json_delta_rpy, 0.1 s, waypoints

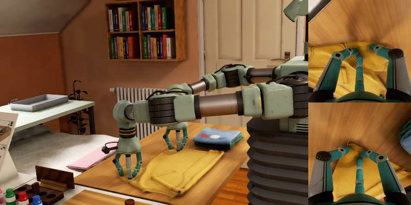R 583 -128 16, 0 -1 -100, -100 0 0, 23, tips 0 -36 147, 10 6 146, -10 6 146. L 619 209 16, 0 0 -100, 100 0 0, 24, tips 0 36 146, 10 -6 146, -10 -6 146. Base. Camera -105 1273 558, 48 -85 -21, -87 -49 -5

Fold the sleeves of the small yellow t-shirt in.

{"right": {"position": {"x": 0.2, "y": 0.4, "z": -1.0}, "rotation": {"roll": 0.0, "pitch": 0.2, "yaw": 0.0}, "grip": 0.14, "thumb": {"thumb_x": 0.0, "thumb_y": 9.0, "thumb_z": 2.0}, "index": {"index_x": 0.5, "index_y": 0.2, "index_z": 0.4}, "middle": {"middle_x": -0.7, "middle_y": 0.2, "middle_z": 0.5}}, "left": {"position": {"x": 0.4, "y": 0.0, "z": -1.6}, "rotation": {"roll": 0.1, "pitch": -0.1, "yaw": 0.0}, "grip": 0.16, "thumb": {"thumb_x": 0.0, "thumb_y": 0.1, "thumb_z": 0.0}, "index": {"index_x": -0.5, "index_y": 0.2, "index_z": 0.5}, "middle": {"middle_x": 0.4, "middle_y": 0.2, "middle_z": 0.5}}, "base": {"forward": 0.0, "left": 0.0, "turn_left": 0.1}}
